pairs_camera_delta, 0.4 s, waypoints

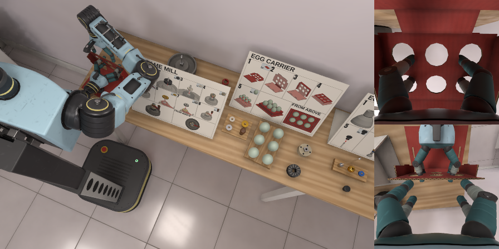R -364 -326 1214, 0 34 94, -88 -46 16, 87, tips 18 -51 131, 19 53 131, -19 51 131, -19 -51 131. L -365 -290 1308, 50 -79 37, -87 -47 16, 73, tips 19 44 131, 19 -45 132, -19 -45 131, -19 43 131. Base. Camera 1235, 0 -33 -95

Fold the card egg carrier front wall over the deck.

R: position x=-1 y=+2 z=-3 rotation rx=+0.0 ry=-0.1 rz=-0.2 grip=-12 thumb thumb_x=+1 thumb_y=+5 thumb_z=+1 index index_x=+0 index_y=-8 index_z=+1 middle middle_x=+0 middle_y=-6 middle_z=+1 ring ring_x=+0 ring_y=+6 ring_z=+1 | L: position x=+0 y=-1 z=+0 rotation rx=-0.1 ry=-0.2 rz=+0.1 grip=-15 thumb thumb_x=-2 thumb_y=-24 thumb_z=-3 index index_x=+10 index_y=+37 index_z=-7 middle middle_x=+10 middle_y=+37 middle_z=-6 ring ring_x=+10 ring_y=-35 ring_z=-6 | base forward=+0 left=+0 turn_left=+0.0
